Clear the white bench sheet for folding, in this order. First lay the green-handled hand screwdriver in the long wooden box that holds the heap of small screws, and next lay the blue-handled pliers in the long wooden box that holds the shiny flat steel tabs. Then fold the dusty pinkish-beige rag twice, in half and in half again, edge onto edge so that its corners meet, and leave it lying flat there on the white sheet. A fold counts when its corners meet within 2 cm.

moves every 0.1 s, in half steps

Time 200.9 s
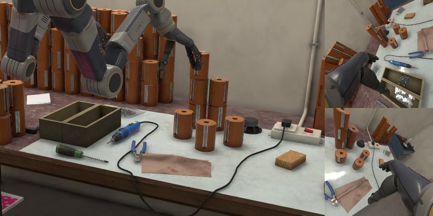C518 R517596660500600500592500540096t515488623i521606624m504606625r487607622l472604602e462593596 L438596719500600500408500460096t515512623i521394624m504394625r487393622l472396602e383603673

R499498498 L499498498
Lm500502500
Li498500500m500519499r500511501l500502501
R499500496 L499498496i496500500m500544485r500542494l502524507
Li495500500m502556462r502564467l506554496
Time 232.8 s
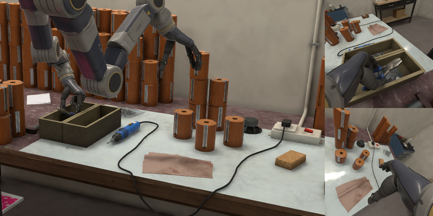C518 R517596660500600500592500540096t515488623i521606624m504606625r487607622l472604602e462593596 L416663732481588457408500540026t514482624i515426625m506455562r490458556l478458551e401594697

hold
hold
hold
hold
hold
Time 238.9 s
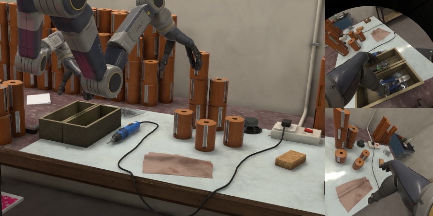C518 R517596660500600500592500540096t515488623i521606624m504606625r487607622l472604602e462593596 L420644728487595472409500540096t515512623i521394624m504394625r487393622l472396602e392601683

Rt500501501i500499501m500498500r500498500l500499501 Lt500496501i500503501m500502500r500502500l500501501e484496502
R502506493500492500500t500510501i500490501m500490500r500490500l500493504 L511496484503494500500t500485501i500515501m500511500r500510500l500507504
R510514487500480500500t500511501i500488501m500488500r500488500l500492504 L526494468503488500500t500483501i500517501m500513500r500512500l501509504
R518522481502468499500t500515501i500487500m500488500r500488500l501492504 L544492446506482501500t500486500i500514500m500512500r500511500l501509505
R523530477502458499500t500513500i500488500m500488500r500488500l501491504 L559492429508476501500t500487500i500513500m500512500r500512500l500508503
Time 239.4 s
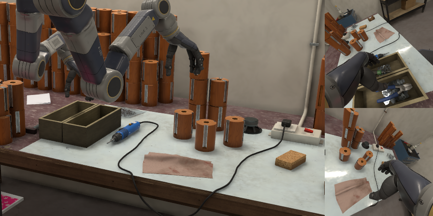C518 R520599658500600500585500552079t515499624i521593625m504595625r488595622l472597606e462595593 L425643722489596473405499533072t515496624i521410625m504406625r488405622l473405607e392604675

R522534476500454497500t500513500i500488500m500488500r500488500l500493503 L566490419508472501500t500486500i500513500m500512500r500512500l500509503
R522532476500454497500t500513500i500487500m500488500r500488500l500490502 L569490416508472501500t500485500i500513500m500512500r500512500l500516502
R523532477500454500500t500512500i500488500m500488500r500488500l500487501 L569490416508472501500t500488500i500512500m500512500r500512500l500515501
R523534477500454500500t500510500i500488500m500488500r500488500l500489500 L569492416508470501500t500491500i500510500m500512500r500512500l500511500
R523534477500454497500t500509500i500493500m500488500r500488500l500490499 L569492416508470501500t500499500i500504500m500512500r500512500l500509500
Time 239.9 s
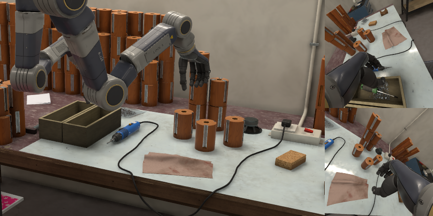C518 R527610652502600500551499586039t515520624i521572625m504574625r488574622l472578609e465598585 L447640698495598480400495503033t515476624i521430625m504426625r488425622l472424609e398607646

R525534476500454497500t500507500i500495500m500495500r500495500l500491500 L570490414508472501500t500499500i500503500m500505500r500505500l500504500e514478391
R522534476502452499500t500502500i500497500m500495500r500496500l500496500 L571490415508472501500i500499500r500504500l500504500
R523532477502452499500t500503500m500498500l500496500 L571490418510470500500t501491498i500505499m500501499r500502500
R523532477500454497500t500504499i500497499m500497499 L569492416510470500500t500497500i500501500m500502500
R523532477499454498500t500501500i500499500m500499500l500499500 L569492416510472500500t500492498i500504499m500503499e490452415
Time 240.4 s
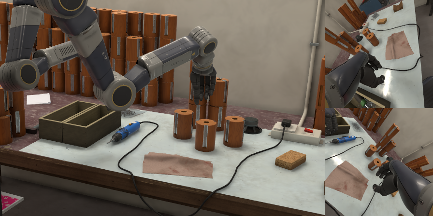C518 R534619645503600501509499600026t515526624i521567625m504568625r488569622l472571609e472597582 L466638675498599487403495474025t516472624i521433625m504431625r488431622l472429609e398598618

R523532477499454498500t500501500 L569490416508472501500t499503501i500498501m500500501e499448420
R523534477500454497500 L569490416508470501500t500497500i500501500m500501500e507440424
R521534479500454497500 L569492416510470500500t500504501i501498501m500500501e514436429
R524532479500454497500l500499500 L568492418510470500500e523430432
R521532479499454498500 L566492422510472500500i500499500e531430441
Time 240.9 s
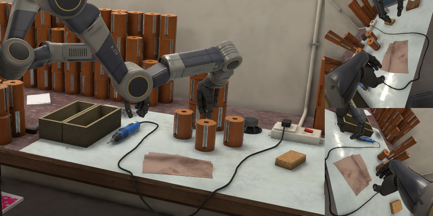C518 R541629640504600502465499594026t515526624i521568625m504568625r488568622l472571609e483590582 L486636652500600495415497448026t515473624i521432625m504432626r488432622l472429609e401581597

R521532479499454498500 L566490424508474501500e526452465
R518526484500462497500 L552492440508480501500e513486490
R513518487500472497500 L535494460507484500500e505506504
R505510494500484500500 L516498478e503508508
L502498493500496500500e504504505
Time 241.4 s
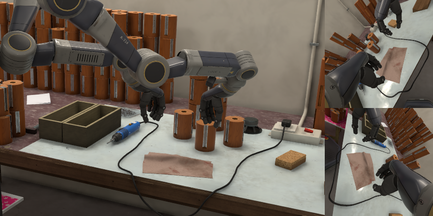C518 R545634636504600503442499581026t515526624i521568625m504568625r488568622l472570609e493580583 L497634640500600500423500436027t515474624i521432625m504432626r488432622l472429609e404576593

R496498501
hold
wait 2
L497500502
R496498501
L497500502
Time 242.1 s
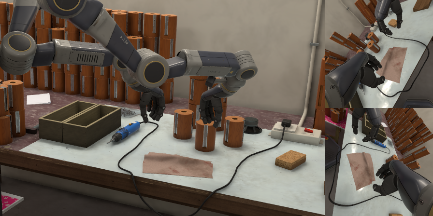C518 R544634636504600503442499581026t515526624i521568625m504568625r488568622l472570609e493580583 L497634640500600500423500436027t515474624i521432625m504432626r488432622l472429609e404576593

hold
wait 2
R497502500 L497504500
R497514500e500514503 L497514500e500516500
R497528500e500530503 L497528500e502532499
R498538501e501540502 L498540501e503542500
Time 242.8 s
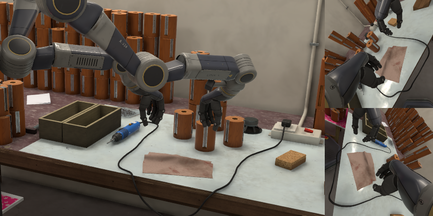C518 R544637636504600503442499581026t515526624i521568625m504568625r488568622l472570609e493584583 L497637640500600500423500436027t515474624i521432625m504432626r488432622l472429609e404580593

R498546501e503540500 L498548501e501546502
R497550500e503540500 L498550501e501546502
R497548500e503540500 L497548500e501544502
R497542500e501540502 L497542500e501542502
R497538500e501540502 L497538500e501540502
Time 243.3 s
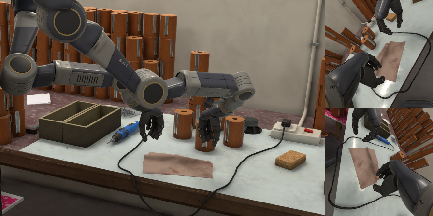C518 R544650636504600503442499581026t515526624i521568625m504568625r488568622l472570609e493595583 L497650641500600500423500436027t515474624i521432625m504432626r488432622l472429609e404592594

R497536500e503538500 L498538501e503540500
R498536501e503538500 L498538501e503540500
R498538501e503540500 L499540498e503542500
R497542500e500542500 L499542498e502542499
R497542500e500542500 L497542500e501542502
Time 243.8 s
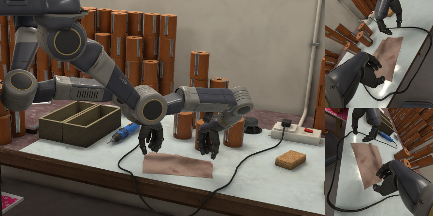C518 R544663636504600503442499581026t515526624i521568625m504568625r488568622l472570609e493607583 L497663640500600500423500436027t515474624i521432625m504432626r488432622l472429609e404604594

R497540500e501540502 L498540501e501542502
R497532500e501540502 L498532501e502538499
R498518501e500532500 L498520501e502528496
Re502512499
hold
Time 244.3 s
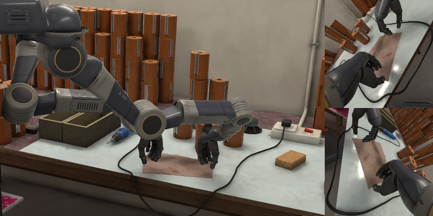C518 R544670636504600503442499581026t515526624i521568625m504568625r488568622l472570609e493616583 L497670641500600500423500436027t515474624i521432625m504432626r488432622l472429609e404612593

R497498500
hold
hold
R497512500 L497512500
R497524500 L497522500
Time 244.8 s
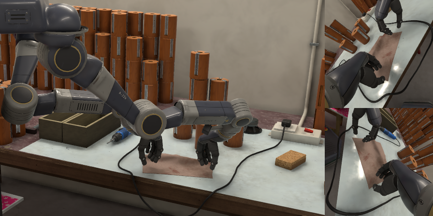C518 R544672636504600503442499581026t515526624i521568625m504568625r488568622l472570609e493616583 L497672641500600500423500436027t515474624i521432625m504432626r488432622l472429609e404612593

R497528500 L498528501
R498526501 L498528501
R498524501 L498526501
R498520501 L498522501
R497510500 L498512501
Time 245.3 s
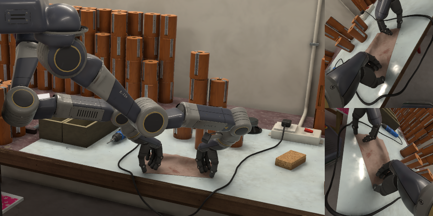C518 R544678636504600503442499581026t515526624i521568625m504568625r488568622l472570609e494615583 L497678641500600500423500436026t515474624i521433625m504433625r488432622l472429609e404615596

R497506500499500498500t500499500 L497506500500502500500
Lm500499500
hold
Rt500503500i500496500m500496500r500495500l500496500 Lt500497500i500502500m500503500r500505500l500505500
R497506500t500504500m500495500l500495500 Li500503500m500504500
R496506501i500495500m500495500r500495500l500495500 L501506502t500496500r500506500l500505500
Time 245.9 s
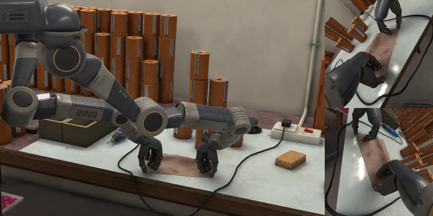C518 R544678637504600503442500581022t515528624i521565625m504565625r488565622l472567609e494614583 L497678641500600500423500437023t515473624i521434625m504435625r488435622l472433610e404615596

R494506502t500504500i500495500m500495500r500495500l500494500 L502506503i500503500m500504500r500506500l500506500
R494506502t500504500i500495500m500495500r500495500l500494500 L502506503t500497500i500503500m500504500r500505500l500506500
R494506502i500495500m500495500r500494500l500494500 L501506504m500504501r500506500l500506500
R494506502t500504500i500495500m500494500r500494500l501494500 L501506504t500497501i500503501m500504501r500506500l501506500
R494506502t500504500i500495500m500494500r500494500l501494500 L501506504t500497500m500504500r500506500l501506500
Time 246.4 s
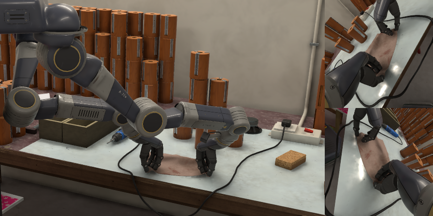C518 R544678638504600503442500581010t515533624i521559625m504557626r488557622l472558609e493615584 L498678642500600500423500437014t515469624i521439625m504441625r488443622l472441610e405615596

R492506503t500504500i500495500m500494500r500494500l500494500 L501506504t500496500i500503500m500505500r500506500l500506500
R492506503t500504500i500495500m500494500r500494500l500494500 L501508504t500494500i501505500m500505500r500506500l500506500
R494506502t500504500i500495500m500494500r500494500l500494500 L501508504m500505500r500506500l500506500
R494506502t500504500i500495499m500495499 L501508504t501495500i500504500m500505500
R494506502t500505500i500494499m500496499 L501508504t501494500i500505500m500505500
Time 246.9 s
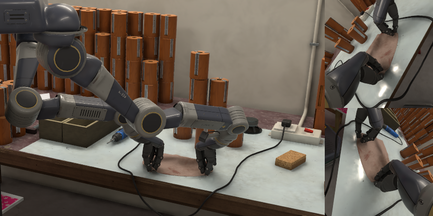C518 R543678639504600503442500581000t515538625i521552626m504549626r487548622l472549610e493615584 L499678642500600500423500437002t514464625i521446625m504448625r487452622l472450610e407615596

Rt500506500 Lt501494500m500505500
Rt500503499i500499500 Lt501494500i500504500m500504500
Rt501509497i499495498m500496498r500499500 L498508501t501492499i500505499
R496506501t501511496i499494498 L498506501t501493498i500503499m500502499
R496496501 L497498502t501487496i499506498m500504498
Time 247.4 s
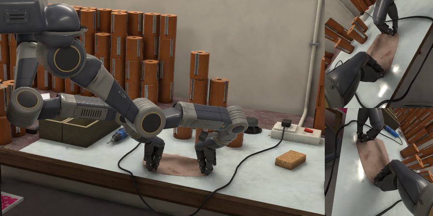C518 R543678639505600503442500581000t515537625i521550625m503548626r487547622l472549609e493615584 L499677643500600500423500437000t514462626i522449626m504451626r488453622l472451610e407615596

R497484500 L497486502
R497472500 L497474500
R497466500 L498468497
R496470501 L497470500
R497476500 L498476501
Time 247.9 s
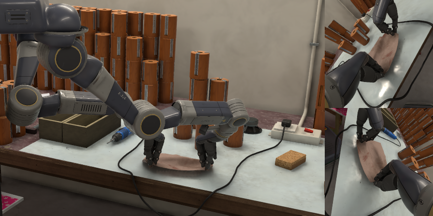C518 R542671639504600503442500581000t515538625i521550626m503548626r487547622l472549609e492617584 L499672643500600500423500437000t514462626i521449626m504452626r488453622l472451610e407613595

R497488500 L498486501
hold
hold
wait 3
L500500500
hold
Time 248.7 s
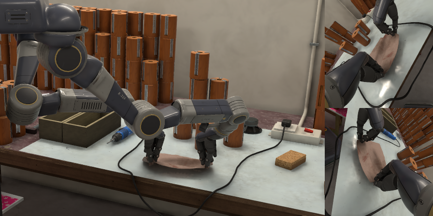C518 R542670639504600503442500581000t515538625i521550626m503548626r487547622l472549609e492617584 L499670643500600500423500437000t514462626i521449626m504452626r488453622l472451610e407613594

hold
hold
R489478496500506500500 L491480502500504500500
R479456489500512500500 L482458503500510500500e485506504
R469440483500514500500 L476440505500514500500e479516511
R464430480500518500500 L473430508500518500500
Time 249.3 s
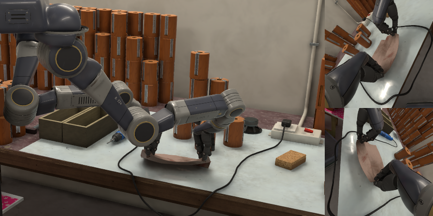C518 R539662637505600503448500585000t515538625i521550626m503548626r487547622l472549609e487622582 L497662643500600500419500442000t514462626i521449626m504452626r488453622l472451610e404614595

R463426481500520500500 L472426509500520500500
R464426480498518501500 L470426508500520500500
R464426480498518501500 L472424509500520500500e507500500
R464426480500520500500 L472424509498518501500e514514512
R463426481501518502500 L472426509498518501500e522510509
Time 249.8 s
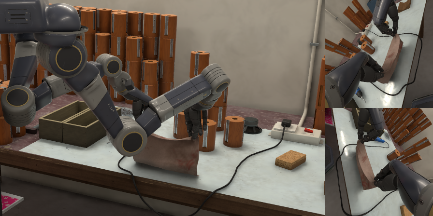C518 R529641631506600502464500593000t515538625i521550626m503548626r487547622l472549609e480628580 L489641646500600500409500458000t514462626i521449626m504452626r488453622l472451610e404615596

R465430481500516503500 L473432508500518500500e529496498
R473444485498514501500 L479446506500514500500e530500502
R481460489498510501500 L485462504500510500500e525510513
R489478496498506501500 L490480503e514508512
R494492499500502500500 Le506502505
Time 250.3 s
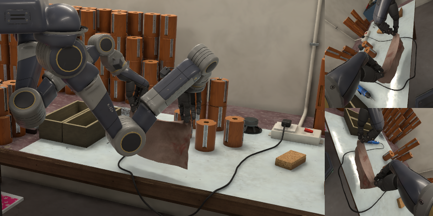C518 R523628627505600501475500597000t515538625i521550626m503548626r487547622l472549609e479628581 L484629647500600500405500468000t514462625i521449626m504452626r488453622l472451610e409616597

L498498501
hold
hold
hold
hold
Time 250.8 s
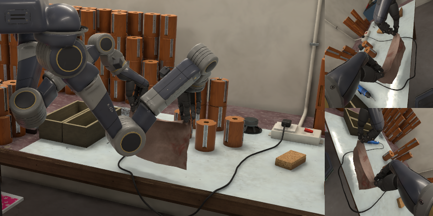C518 R523628627505600502475500597000t515538625i521550626m503548626r487547622l472549609e479628581 L485628647500600500405500468000t514462626i521449626m504452626r488453622l472451610e409616597

hold
hold
hold
hold
hold
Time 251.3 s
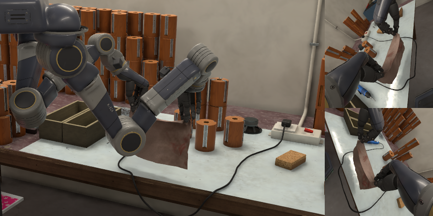C518 R523628627505600501475500597000t515538625i521550626m503548626r487547622l472549609e479628581 L485628647500600500405500468000t514462625i521449626m504452626r488453622l472451610e409616597

hold
hold
hold
hold
hold
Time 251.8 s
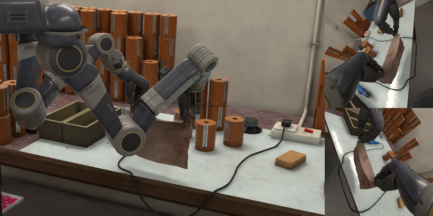C518 R523628627505600501475500597000t515538625i521550626m503548626r487547622l472549609e479628581 L485628647500600500405500468000t514462626i521449626m504452626r488453622l472451610e409616597

hold
R498518501 L498518501
R499538506 L501538504
R505546516 L504548515
R511546527 L511546527
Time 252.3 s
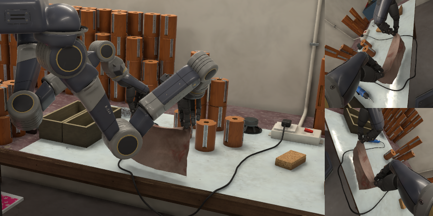C518 R524635629505600501475500597000t515538625i521550626m503548626r487547622l472549609e477630580 L485635649500600500405500468000t514462626i521449626m504452626r488453622l472451610e407620600

R515544536 L515542536
R518540539 L518540539
R519538541 L519540541
R518538539 L517538542
R518536539 L516538541500500500500
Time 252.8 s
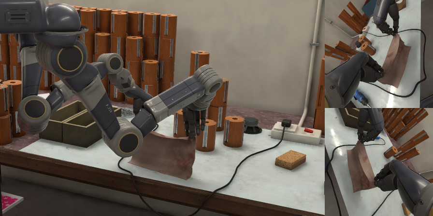C518 R529647640504600501475500597000t515538625i521550626m503548626r487547622l472549609e477629582 L491647659500600500405500468000t514462626i521449626m504452626r488453622l472451610e412624606

R519536541 L518538539
R517538542 L518538539
R518536539 L518538539
R514532532 L514532535
R511524524 L511524527
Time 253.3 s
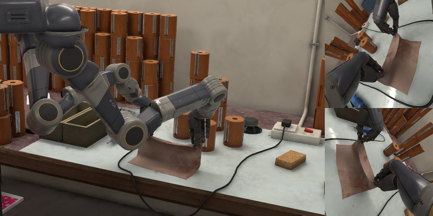C518 R534657650505600501475500597000t515538625i521550626m503548626r487547622l472549609e480625586 L496657670499600500405499468000t514462626i521449626m504452626r488453622l472451610e418628613

R505512514 L505512514
hold
R497498500
hold
hold
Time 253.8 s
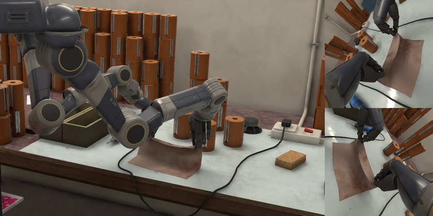C518 R535659652505600501475500597000t515538625i521550626m503548626r487547622l472549609e481625586 L497659672500600500405500468000t514462626i521449626m504452626r488453622l472451610e419628614

hold
R488508484500504500500 L489510489500504500500
R478518469500506500500 L482520476500508500500
R476522463500508500500 L478526471500508500500
R478524464500506500500 L478526471500506500500
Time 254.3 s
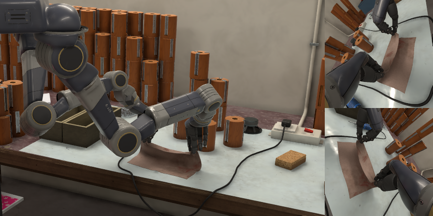C518 R531663646505600501480500598000t515538625i521550626m503548626r487547622l472549609e476630582 L493664667500600500404500473000t514462625i521449626m504452626r488453622l472451610e412630614

R479528466500504500500 L479528473500504500500
R480528470500504500500 L482528476500504500500
R483526475 L483526478
R487524480 L485520481
R491514489 L493512488
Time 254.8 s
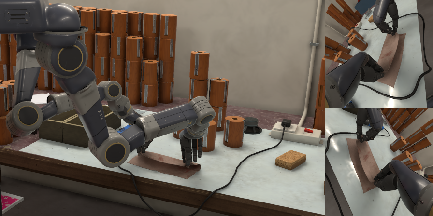C518 R527670639505600501482500598000t515538625i521550626m503548626r487547622l472549609e469635577 L489670661500600500403500475000t514462625i521449626m504452626r488453622l472451610e403630611

L498504497
hold
hold
hold
R496510495 L496510495
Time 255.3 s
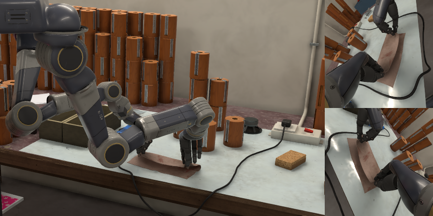C518 R527670639505600501482500598000t515538625i521550626m503548626r487547622l472549609e468635576 L489671661500600500403500475000t514462625i521449626m504452626r488453622l472451610e402629611

R494520492500498500500 L493520490500498500500
R494524492 L491524489
R495524494 L494524492
R495522496 L495522496
R497516500 L496518498
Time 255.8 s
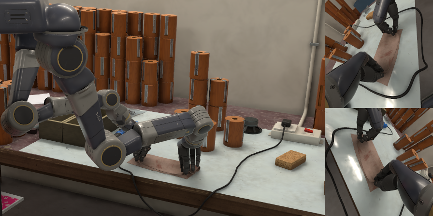C518 R526677637505600501481500598000t515538625i521550626m503548626r487547622l472549609e466636575 L488677659500600500403500474000t514462625i521449626m504452626r488453622l472451610e399629610

R498508501
hold
R499502498 L499506498
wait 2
R499502498t501505498i500501499m501503499r499506500l499505500 L496504498t501494498i500500499m500498500r499495500l499495500
R499502496t501495499i500511501m501513500r500513500l498513501 L493504498t501505499i500490500m500487500r500487500l498487501
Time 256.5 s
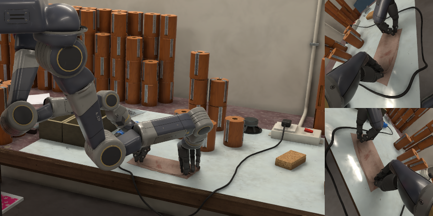C518 R526677637505600501481500598000t515538625i521550626m503548626r487548622l472549609e466636575 L488677659500600500403500474000t514462625i521448626m504451626r487452622l472451610e399629610

R500502493t500487499i500517500m501516500r500521500l499520501 L493506498t501513499i500484500m500481499r499479500l499480500
R501502492t500485500i500518500m500518500l501519500 L492504496t501515499i500482500m501481500r500483500l500485500
R501502492i500517499m500511500r500511500l502510499 L490504497t500515500i500484500m501485500r500489500l501492499e498492491
R500502493t500494501i500513499l501504499 L490504497t500512500i500487500m501490500l501495499
R500502493t500496500i500509498 L492504499
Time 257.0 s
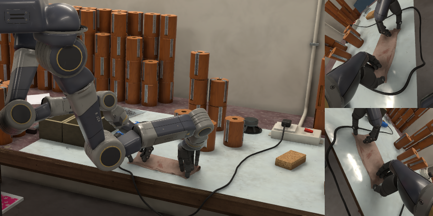C518 R526678635505600501481499598030t515525624i521572625m504569625r487569622l472571610e466636574 L486678658500600500403500474032t515476624i521429625m505428625r487431622l472430609e398628609

R500500493i500506499 L492502499t500507500i500494500
R500500493i500499501 L492502499t500497500i500499500m499499500r500502500l501501500
R500500493t501504500i500501502m500499500r500498500l500498500 L492502499t500490499i500504500m499502500
Rt501509499i500497501m500498499 L493502498
R498500497t501509499 Ll500501500
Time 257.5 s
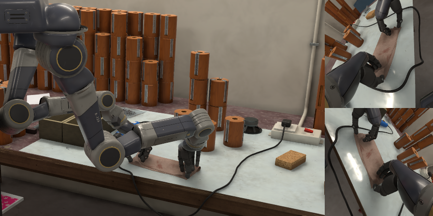C518 R527677634505600501481500598030t515527624i521575625m504568625r487568622l472570609e466637573 L485678658500600500403500474027t515471623i521430625m504428624r487432622l473430609e397627608

R499502498 L496502498t500497500
Rt500503500m500499500r500499500
Rt500502500i500498500l500499500 Lm500501500
Rm500499500r500499500 Lt500499500i500502500r500501500
Rt499500500r500498500l500498500 Ll500501500
R499500498t500498501i500499500 Lt500499500m500501500
R499494498t500497501e499492506 L497494500r500501500e502494499
R499480498e499478506 L497482500t500501500l500501500e502480499
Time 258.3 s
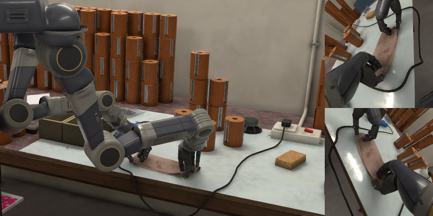C518 R527677634505600501481499598023t515532624i521573625m504566625r487565622l472567610e466636574 L484678658500600500403500474021t515467623i521431625m504429624r487433622l473432609e396626608

R498464501m500499501e502464503 L498466501e500466500
R498452501t499494500i500496500m500503501r500504500l501504500e503458500 L497452500t500508502i500499501m500501501r500497500l500497500e500458500
R498446501e504456502 L497446500e502458499
R499448498e502458503 L499450498t500506501e502458499
R499456498t500498500e501458502 L498456501e501460502
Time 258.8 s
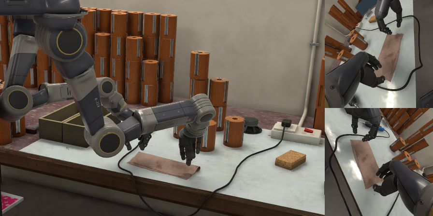C518 R527666634505600501481500598028t515526624i521569625m504568626r487568622l473570610e466626574 L484666658500600500403500474028t515474625i521431626m504431625r487431622l472429609e396616608

R498460501e503458500 L498460501e501460502
R498460501e503458500 L498460501e501460502
R497458500e501458502 L497458500e500460500
R497458500e501458502 L499460498e500460500
R497460500e503458500 L499462498e500460500
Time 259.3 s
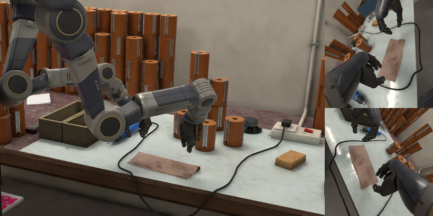C518 R527654634505600501481500598029t515525624i521569625m504569626r487569622l473571610e466614574 L484654658500600500403500474029t515475624i521431626m504431625r487431622l472429609e396604608

R499464498e503458500 L498464501e501460502
R499472498e500460500 L498472501e500462503
R498486501 L497486500
hold
hold
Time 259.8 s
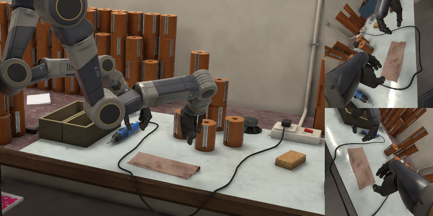C518 R527648634505600501481500598029t515525624i521569625m504569626r487569622l473571610e466607574 L484648658500600500403500474029t515475624i521431626m504431625r487431622l472429609e396597608

hold
hold
R507496490 L501506502500512500500t500502500i500498500m500498500r500498500l500498500
R518494481 L505514504500524500500t500505500i500496500m500496500r500495500l500495500
R530492474 L508520507499534498500
